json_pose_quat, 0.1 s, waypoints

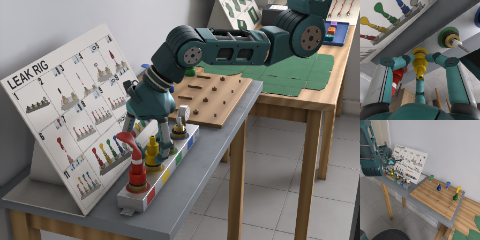R 440 191 55, 0 0 -100, -98 -20 0, 28, tips 0 -21 152, 19 11 151, -20 12 152. Base. Camera 262 1167 605, 11 -90 -43, -99 -12 0
{"arm": {"position": [0.440, 0.191, 0.055], "rotation": [0.000, 0.775, -0.632, 0.001], "gripper": 0.028, "thumb": [0.000, -0.021, 0.152], "index": [0.019, 0.011, 0.151], "middle": [-0.020, 0.012, 0.152]}, "base": [0.000, 0.000, 0.000]}

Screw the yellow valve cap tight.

{"arm": {"position": [0.439, 0.191, 0.054], "rotation": [0.001, 0.663, -0.749, 0.000], "gripper": 0.013, "thumb": [0.000, -0.007, 0.145], "index": [0.003, 0.002, 0.142], "middle": [-0.001, 0.001, 0.142]}, "base": [0.001, 0.000, 0.000]}
